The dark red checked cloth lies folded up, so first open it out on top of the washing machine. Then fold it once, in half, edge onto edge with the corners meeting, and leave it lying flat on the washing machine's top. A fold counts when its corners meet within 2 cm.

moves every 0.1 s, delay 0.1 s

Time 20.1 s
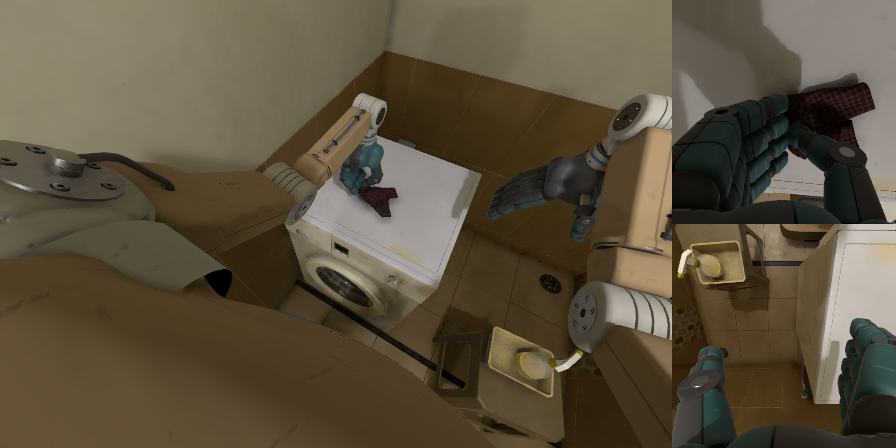C558 R625627331500600500415500553156t500404681i543593684m514593684r486593684l457593684e595586257 L519663393500600500592500461000t500516679i543495683m514495683r486495683l457495683e473596323

L492504502
hold
L499498498
hold
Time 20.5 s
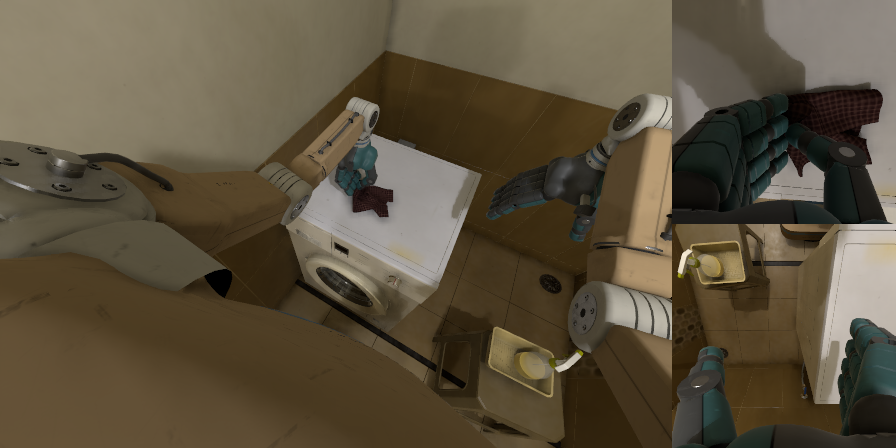C558 R625627331500600500415500553156t500404681i543593684m514593684r486593684l457593684e595586257 L516665394501600500592500461000t500516679i543495683m514495683r486495683l457495683e470596323

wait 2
L500498498
Lt500484492i500503497m500503497r500503497l500503497
Lt500501498i500489500m500489500r500489500l500488500
Lt500513501i500481500m500481500r500481500l500481500
Lt500517502i500481501m500479501r500479501l500481501
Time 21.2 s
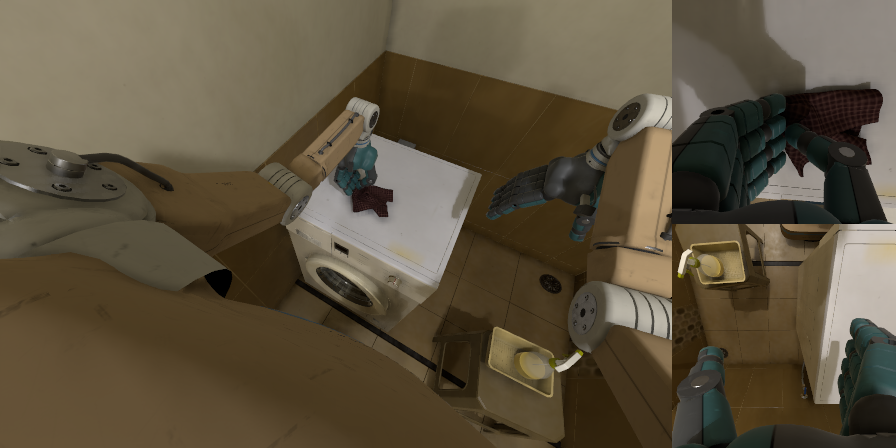C558 R625627331500600500415500553156t500404681i543593684m514593684r486593684l457593684e595586257 L516665394500600501592500461006t500517678i543485683m514485683r486485683l457485683e470596323

hold
Lt500509501m500494500r500494500
Lt500504500
hold
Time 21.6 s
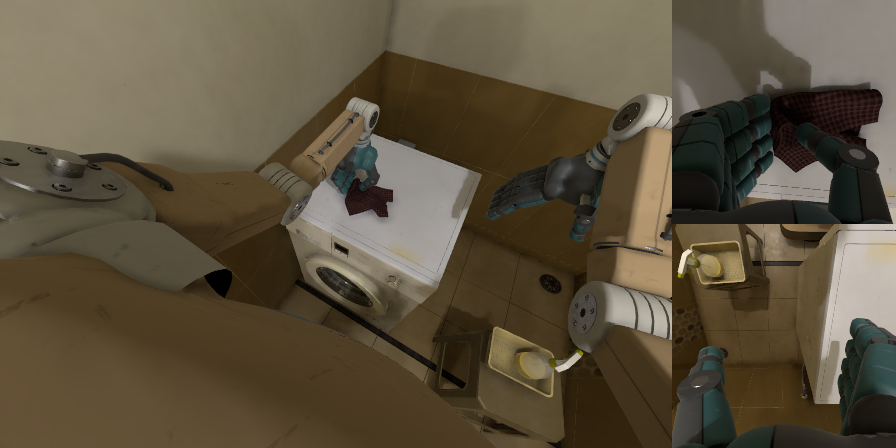C558 R625627331500600500415500553156t500404681i543593684m514593684r486593684l457593684e595586257 L516665394500600501592500461032t500530680i543472684m514472684r486472684l457472684e470596323

hold
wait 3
L501497497
hold
hold
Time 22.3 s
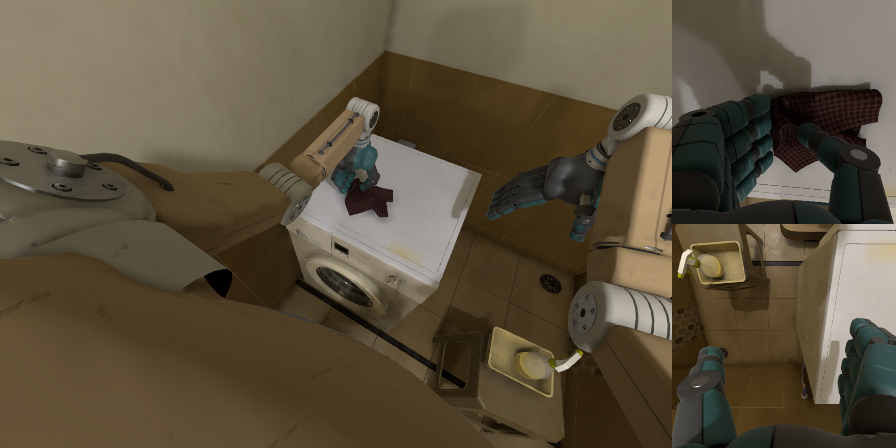C558 R625627331500600500415500553156t500404681i543593684m514593684r486593684l457593684e595586257 L516665394501600501592500461032t500531680i543473683m514473683r486473683l457473683e470596323

hold
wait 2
L500485498t500506500i500494500m500494500r500494500l500494500
L501470498t500512500i500488500m500488500r500488500l500488500
L512461494t500516500i500484500m500484500r500484500l500484500
